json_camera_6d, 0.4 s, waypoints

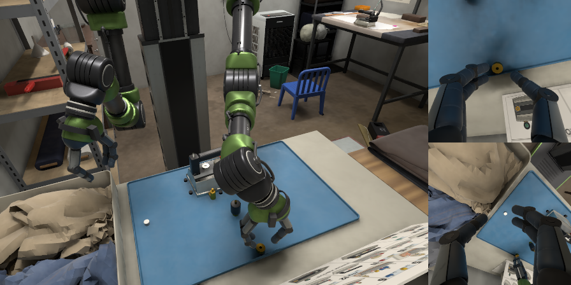R -286 64 642, 4 80 60, 45 -55 70, 41, tips 0 -30 145, 12 29 147, -12 29 146. L 121 234 631, 1 81 59, 100 -2 1, 36, tips 0 27 146, 12 -26 146, -12 -26 147. Base. Camera 1419, -4 -81 -59
{"right": {"position": [-0.286, 0.064, 0.642], "rotation": [-0.892, -0.237, 0.385, 0.450, -0.548, 0.705], "gripper": 0.041, "thumb": [0.000, -0.030, 0.145], "index": [0.012, 0.029, 0.147], "middle": [-0.012, 0.029, 0.146]}, "left": {"position": [0.121, 0.234, 0.631], "rotation": [-0.017, -0.588, 0.809, 1.000, -0.022, 0.005], "gripper": 0.036, "thumb": [0.000, 0.027, 0.146], "index": [0.012, -0.026, 0.146], "middle": [-0.012, -0.026, 0.147]}, "base": [0.000, 0.000, 0.000]}

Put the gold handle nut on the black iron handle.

{"right": {"position": [-0.285, 0.071, 0.648], "rotation": [-0.892, -0.237, 0.385, 0.450, -0.548, 0.705], "gripper": 0.041, "thumb": [0.000, -0.030, 0.145], "index": [0.012, 0.029, 0.147], "middle": [-0.012, 0.028, 0.146]}, "left": {"position": [0.121, 0.241, 0.636], "rotation": [-0.017, -0.588, 0.809, 1.000, -0.022, 0.005], "gripper": 0.036, "thumb": [0.000, 0.027, 0.146], "index": [0.012, -0.025, 0.146], "middle": [-0.012, -0.026, 0.147]}, "base": [0.000, 0.000, 0.000]}
